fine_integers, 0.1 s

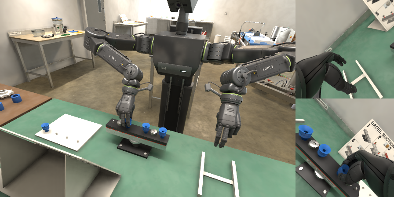R 534 -86 118, 0 0 -100, 99 10 0, 14, tips 14 26 104, 19 53 105, 4 53 105, -9 36 47, -18 35 42. L 533 253 169, 0 0 -100, -100 -4 0, 66, tips 12 0 105, 20 -78 106, 5 -79 105, -8 -34 55, -18 -33 50. Base. Camera 1001 158 537, -82 -29 -50, -36 93 5
53404,-8568,11831,21028,23298,17,1380,1399,2640,10369,1946,5272,10526,397,5286,10487,-903,3562,4720,-1782,3533,4223,53312,25290,16859,-22610,21774,-36,6618,1243,19,10463,1982,-7830,10552,515,-7888,10541,-810,-3411,5515,-1785,-3283,5002,0,0,0

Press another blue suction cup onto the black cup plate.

53409,-8563,11921,20958,23367,9,1506,1401,2528,10370,1956,5390,10524,397,5386,10487,-906,3568,4718,-1773,3529,4220,53337,25293,16842,-22607,21769,-26,6601,1249,11,10466,1986,-7813,10554,511,-7938,10533,-814,-3418,5516,-1752,-3338,4922,-2,4,0
